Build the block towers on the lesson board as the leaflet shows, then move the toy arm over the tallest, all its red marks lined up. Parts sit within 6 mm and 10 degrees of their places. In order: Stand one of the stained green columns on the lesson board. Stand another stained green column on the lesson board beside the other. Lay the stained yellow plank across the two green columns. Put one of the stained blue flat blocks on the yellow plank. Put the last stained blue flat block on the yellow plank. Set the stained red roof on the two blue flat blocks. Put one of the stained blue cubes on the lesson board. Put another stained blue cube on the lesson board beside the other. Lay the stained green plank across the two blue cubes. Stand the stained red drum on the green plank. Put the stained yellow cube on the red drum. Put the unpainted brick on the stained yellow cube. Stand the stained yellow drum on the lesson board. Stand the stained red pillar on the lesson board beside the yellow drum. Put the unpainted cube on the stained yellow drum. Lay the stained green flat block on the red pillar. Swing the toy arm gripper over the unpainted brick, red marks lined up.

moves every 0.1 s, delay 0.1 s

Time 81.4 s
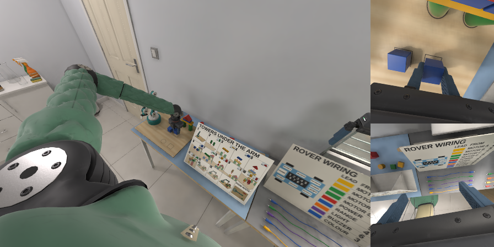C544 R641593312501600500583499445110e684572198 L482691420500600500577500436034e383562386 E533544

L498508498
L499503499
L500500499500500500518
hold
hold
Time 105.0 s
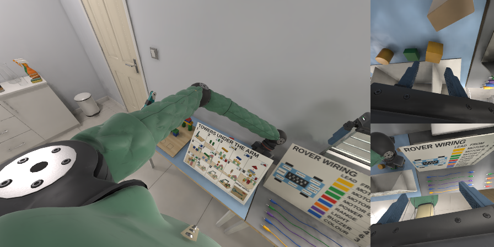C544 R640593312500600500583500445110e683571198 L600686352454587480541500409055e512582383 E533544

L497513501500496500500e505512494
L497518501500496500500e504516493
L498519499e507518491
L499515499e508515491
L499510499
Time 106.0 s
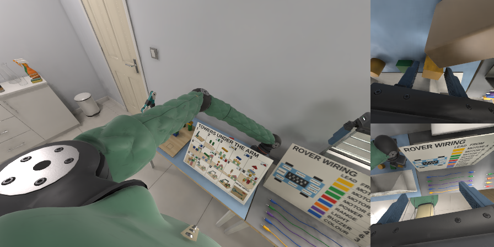C544 R640593312500600500583500445110e683571198 L600696352455587477545500411047e513588382 E533544

hold
L498497500
L498488500
L496478501
L488475508500499500500
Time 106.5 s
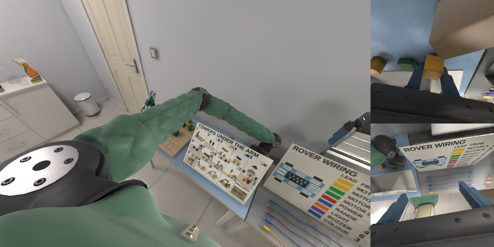C544 R640593312500600500583500445110e683571198 L599693352456587478545500411034e512587382 E533544

L477478517500498500500e483488512
L465483525500497500500e472489516
L457488530499496500500e463492518
L456492532499495500500e463495516
L458491531500496501500e465495513
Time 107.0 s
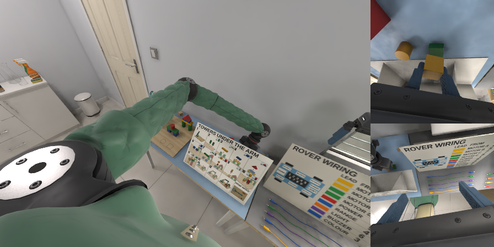C544 R640593312500600500583500445110e683571198 L584685364457587475550499413034e497579391 E533544

L458490529500496501500e464494512
L458490528500496500500e463493511
L456490531500496500500e462493510
L456490533500496500500e463493508
L456490534500495501500
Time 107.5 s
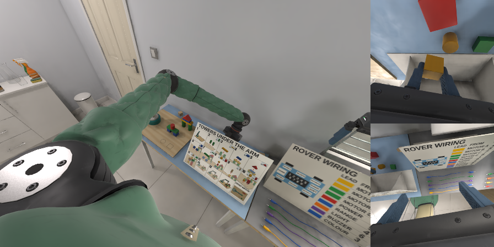C544 R640593311500600500583500445110e683571198 L561680380459587472556500417034e474573399 E533544

L458489533500496501500
L457490532500496500500e465496503
L458491530500496500500e467494502
L454490531500496500500e465495501
L453491529500496500500e465495500
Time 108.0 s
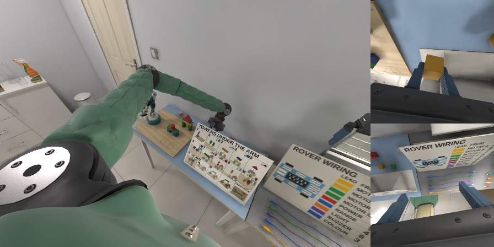C544 R641594311500600500583500445110e684571197 L539676398461587468563500422034e451568402 E533544

L451489529500495500500e465492499
L451489526500496501500
L449489524500496501500
L448489521500496500500
L448490517500495500500e464495493
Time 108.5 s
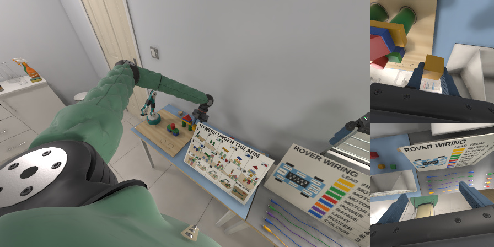C544 R641593311500600500583500445110e684571197 L513670413464586465569500428034e427562401 E533544

L450491514500495500500e466494492
L448491514500496500500e467495491
L446491513500496500500
L450490511500496500500
L456493508500497501500
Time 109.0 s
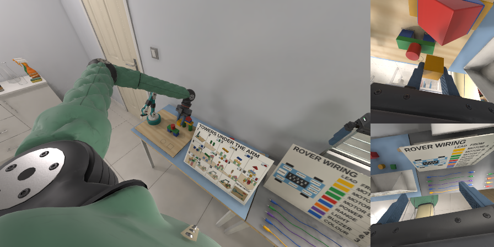C544 R641594311500600500583499445110e684571197 L486666421468587462575499434034e403559394 E533544

L466494506500497501500
L480496503e495498498
L491498501
L498497500
hold
